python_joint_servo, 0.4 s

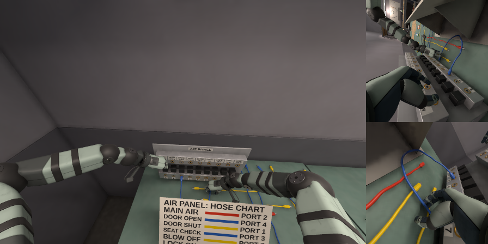R joints 90 24 31 77 -7 -20 -106, 510 -125 836, 9 -1 -100, 11 99 0, 29, tips 13 19 105, 20 60 105, 5 61 105, -8 34 56. L joints 108 59 63 115 29 -3 -133, 507 159 1052, 50 0 -86, -1 100 0, 16, tips 12 -19 104, 13 -60 106, 5 -36 62, -9 -34 55. Torso joints 845. Base. Camera 143 10 1595, 81 9 -58, 11 -99 0
right.servo_j([1.564, 0.418, 0.536, 1.335, -0.116, -0.342, -1.848])
right.gripper.move(0.029)
right.move_thumb(0.013, 0.019, 0.105)
right.move_index(0.020, 0.060, 0.105)
right.move_middle(0.005, 0.061, 0.105)
right.move_ring(-0.008, 0.034, 0.056)
left.servo_j([1.878, 1.025, 1.092, 2.004, 0.498, -0.057, -2.320])
left.gripper.move(0.016)
left.move_thumb(0.012, -0.019, 0.104)
left.move_index(0.013, -0.060, 0.106)
left.move_middle(0.005, -0.036, 0.062)
left.move_ring(-0.009, -0.034, 0.055)
torso.move(0.845)
base.move(0.000, 0.000, 0.000)

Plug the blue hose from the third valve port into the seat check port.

right.servo_j([1.553, 0.458, 0.565, 1.340, -0.091, -0.345, -1.872])
right.move_thumb(0.013, 0.018, 0.105)
right.move_index(0.021, 0.061, 0.106)
left.move_thumb(0.012, -0.020, 0.104)
left.move_middle(0.005, -0.037, 0.062)
